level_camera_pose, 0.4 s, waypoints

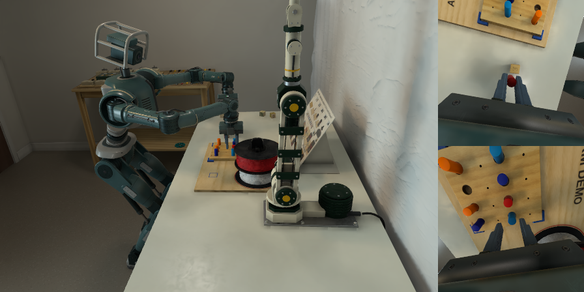R 19 705 1449, 0 100 -1, 100 0 -9, 36. L 12 664 1755, -3 94 -34, -99 1 10, 16. Base. Camera 786, -3 44 90, 100 6 0
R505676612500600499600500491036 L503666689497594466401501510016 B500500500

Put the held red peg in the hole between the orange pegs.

R477663594500600499600500491036 L491668650497594466401501510000
